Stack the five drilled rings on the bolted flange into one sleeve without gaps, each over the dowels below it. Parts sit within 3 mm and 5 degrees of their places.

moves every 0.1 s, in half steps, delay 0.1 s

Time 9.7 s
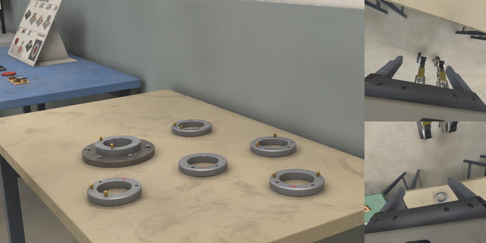C516 R420547444500600500448500585110e431523380 L379559521500600500553500415110e322512564

hold
B503500500
B510500502
B521500504
B532500505
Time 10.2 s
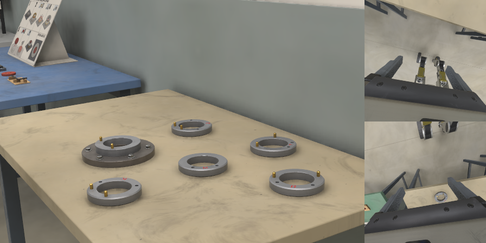C516 R422546446500600500447500585110e433523381 L381558523500600500553500415110e323512565

B541500506
B549500508
B556501509
B561501510
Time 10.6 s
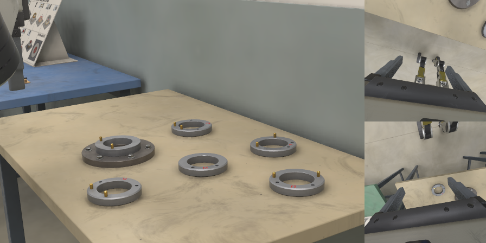C516 R441547460500600500445500584110e454523397 L398558536500600500555500416110e340512578

B564501511
B566501511
B566500511
B565500511
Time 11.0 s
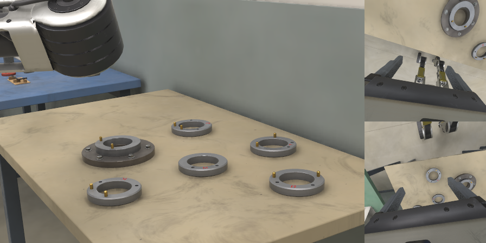C516 R465547480500600500442500582110e480523417 L420559555500600500558500418110e360512594

B562501510
B557501509
B551500508
B543500507
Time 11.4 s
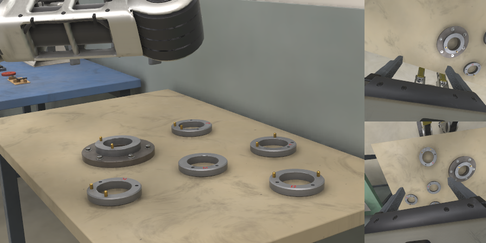C516 R485547498500600500440500580110e502523435 L438559571500600500560500420110e377512609

B534500506
B525500505
B515500503
hold
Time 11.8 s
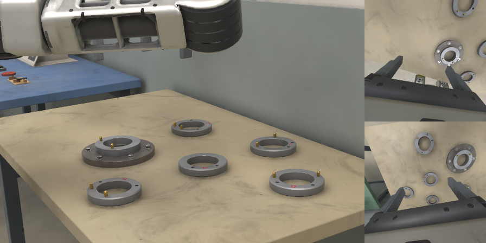C516 R494547506500600500439500579110e511523443 L446559579500600500561500421110e384512615

hold
R502500496500504500500 L500500500 B500500500
R508504497500510500500e498492490 L505502504
R516510498500516500500e496484479 L509504508
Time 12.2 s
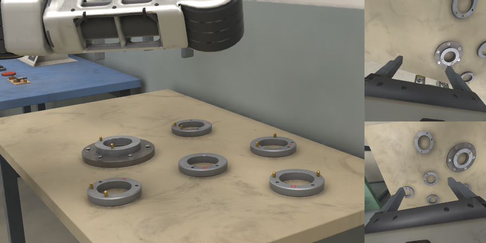C516 R495547506500600500442500581110e512523443 L446559580500600500561500421110e385512616

R521512496500522500500e495484476 L509504510500498500500
R525516493500528500500e494486473 L510504513
R529518493500532500500e493486475 L514504517500498500500
R532518492500534500500e493488475 L515504515500498500500
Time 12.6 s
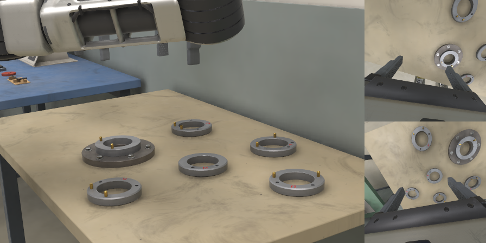C516 R501551505500600500459500591110e511519438 L449560582500600500562500422110e386513616

R534518491500534500500e494496478 L515504515500496500500
R534516491501534498500 L515504515
R533518490501534498500 L517504516500498500500
R533518490500534500500 L516504518
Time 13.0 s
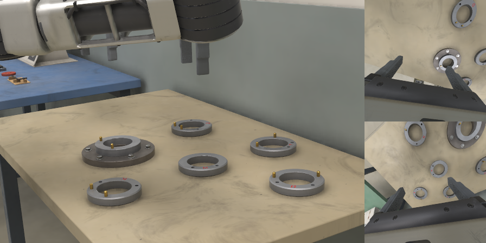C516 R508554503500600500484500599110e510520434 L453561586500600500564500423110e387513616

R535516489500534500500 L514504517500498500500
R534516491500534500500 L514506517501496498500
R532518492500534500500 L516506518
R533518490500534500500 L514504517500498500500
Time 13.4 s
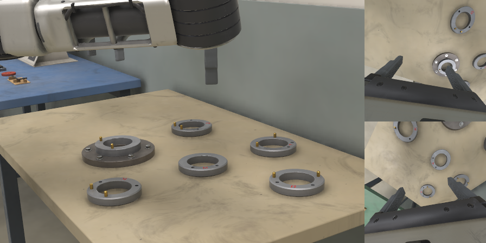C516 R515558501500600500511500599110e509521432 L456562590500600500565500424110e389514615

R534518491500534500500 L514504517
R534518493501534498500 L515506515500498500500
R532518492501534498500 L515506515
R531518489500534500500 L513504516502496501500
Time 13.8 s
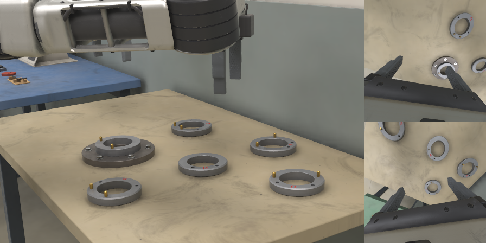C516 R523562499500600500536500593110e509523430 L459563593500600500566500425110e391515615

R531518489500534500500 L513504516
R533518490500534500500 L515504515500498500500
R533518490500534500500 L515506515
R533518490500534500500 L515504515501498498500
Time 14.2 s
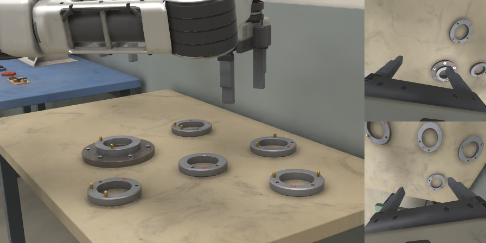C516 R529566497500600500557500582110e508524429 L462564596500600500568500426110e392515615

R533518490501534498500 L515504515501496498500
R533518490501534498500 L517504516
R532518492500534500500 L517504516500498500500
R530518491500534500500e503498503 L517504516
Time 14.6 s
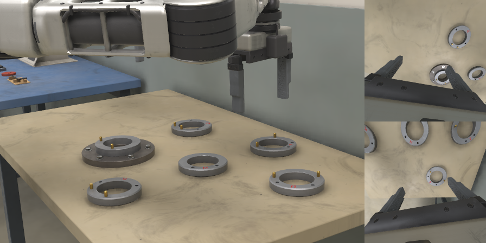C516 R537570494500600500578500562110e508526429 L466565600500600500569500428110e395516614

R530518491500534500500 L516506518500498500500
R532518492500534500500 L515506515500498500500
R532522492500534500500 L515506515500496500500
R529526493501534498500 L515506515
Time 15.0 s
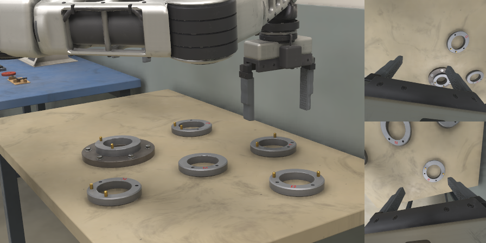C516 R544575493500600500592500540110e509526430 L469566604500600500571500429110e398517613

R522530494501534498500 L515504515
R517538496500530500500 L513502514501498498500
R512544498500528500500 L512502514
R509542499500524500500 L511504511500498500500
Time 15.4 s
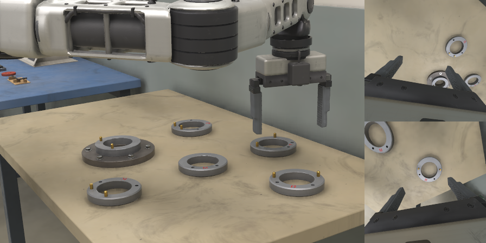C516 R548583492500600500599500516110e509529431 L472567607501600500572499430110e400517612

R504534500500518500500 L509502508
R500524500500512500500 L506502507
R500514500500508500500 L503502503
R500506500
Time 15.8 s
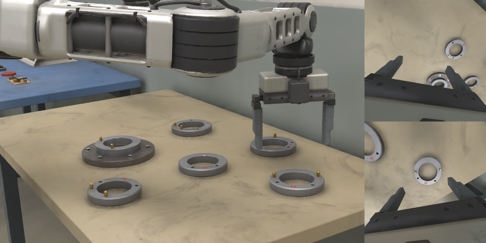C516 R548588492500600500600500506110e509531431 L474567608500600500572500431110e402517611

L502500501
hold
hold
R501504503
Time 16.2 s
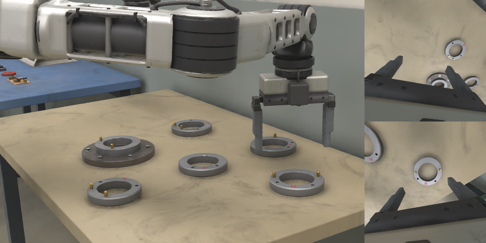C516 R548589492500600500600500506110e509531431 L474567608500600500572500431110e402517611

R504510506
R505520509
R506528511
R509536515
